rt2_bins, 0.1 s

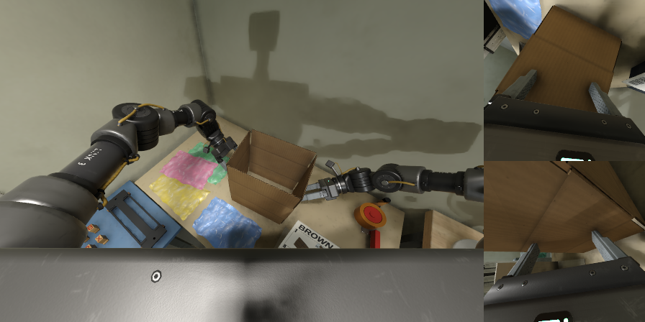R 377 -243 170, -5 88 -46, 63 -33 -70, 100. L 513 22 171, -49 -59 -65, 86 -45 -24, 100. Base. Head 0 56. Camera 121 0 783, 56 0 -83, 0 -100 0

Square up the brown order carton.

0 127 126 128 129 128 128 23 129 130 128 128 128 128 23 128 128 128 128 128
